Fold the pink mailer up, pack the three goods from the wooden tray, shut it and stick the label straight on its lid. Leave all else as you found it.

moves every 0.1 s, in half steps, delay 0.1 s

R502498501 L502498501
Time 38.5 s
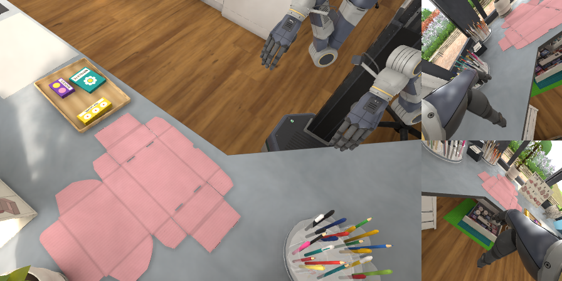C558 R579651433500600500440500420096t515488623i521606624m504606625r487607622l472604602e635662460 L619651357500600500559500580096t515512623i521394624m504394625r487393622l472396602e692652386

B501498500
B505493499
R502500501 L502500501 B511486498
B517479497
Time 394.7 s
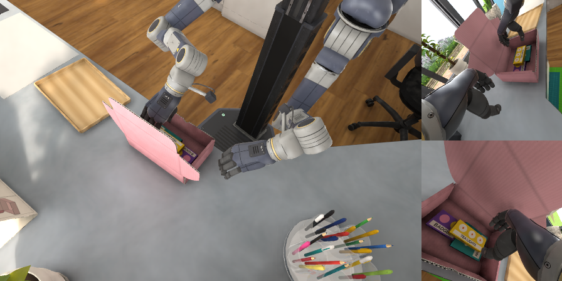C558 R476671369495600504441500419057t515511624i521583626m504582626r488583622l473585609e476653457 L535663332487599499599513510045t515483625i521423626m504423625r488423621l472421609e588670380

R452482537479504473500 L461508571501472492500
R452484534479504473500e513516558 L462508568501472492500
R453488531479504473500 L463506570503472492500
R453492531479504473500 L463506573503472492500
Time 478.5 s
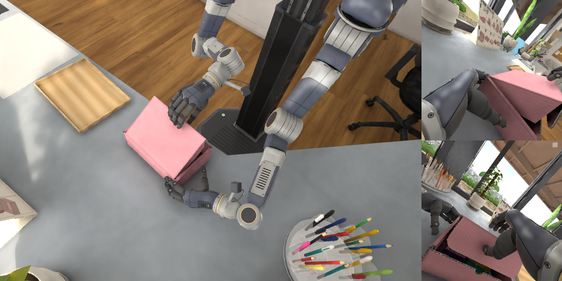C558 R499662363461581457445442440045t514517624i521576626m504577625r487577622l472579609e515674468 L502687331464534587592500538096t515513623i521393624m504394625r488393622l472396602e576658363

Rt502500500 Li501503501
hold
R498500501t503501500
hold
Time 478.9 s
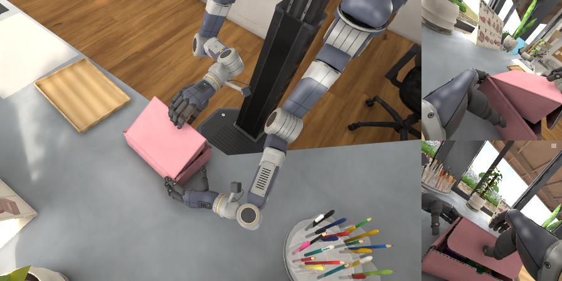C558 R499662363461581457445442440046t514516624i521576626m504577625r487577622l472579609e515674468 L502687331464534587592500538096t515513623i521394624m504394625r488393622l472396602e576658363

Rt503502500 Li500503501
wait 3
Li500504501
Li500505501
Li500506501
Rt503502500 Li500507502
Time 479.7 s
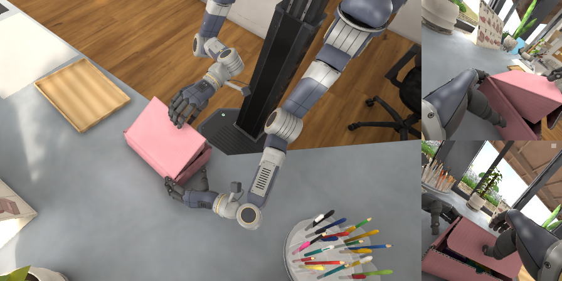C558 R499662363461581457445442440045t515516624i521576626m504577625r487577622l472579609e515674468 L502687331464534587592500538096t515513623i521395624m504394625r488393622l472396602e576658363

Li500510503
Li500512504
hold
Li500510502
Rt503502501
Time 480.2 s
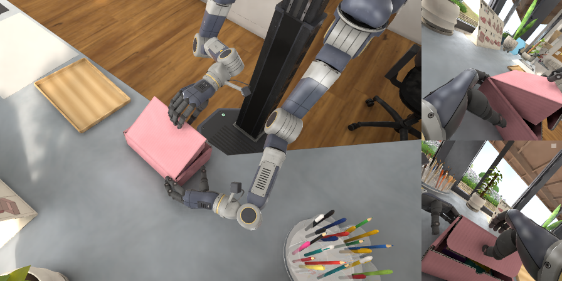C558 R499662363461581457445442440045t515516624i521576626m504577625r487577622l472579609e515674468 L502687330464534587592500539096t515513623i521399626m504394625r488393622l472396602e576658363

hold
Li500508502
Li500510503
hold
